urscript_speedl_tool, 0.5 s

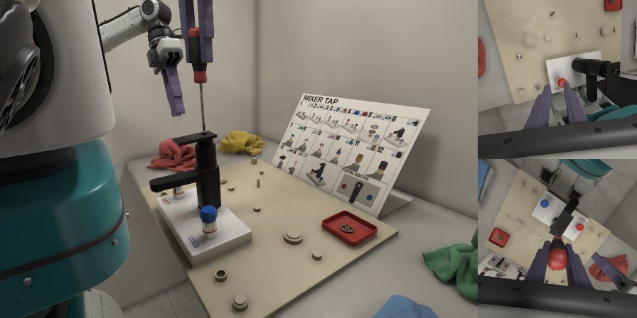R -78 -10 536, 0 100 1, -83 0 56, 29. L -167 121 675, 18 94 -28, 50 -33 -80, 24. Base. Camera 382, -1 36 93, 100 2 0

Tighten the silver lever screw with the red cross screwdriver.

speedl(in_tool([0.001, 0.000, -0.014, 0.00, -0.01, -0.02]), a=5) # right
rq_move(254) # right
speedl(in_tool([0.000, 0.000, 0.000, 0.00, 0.00, 0.00]), a=5) # left
rq_move(207) # left
set_base([0.000, 0.000, 0.000])
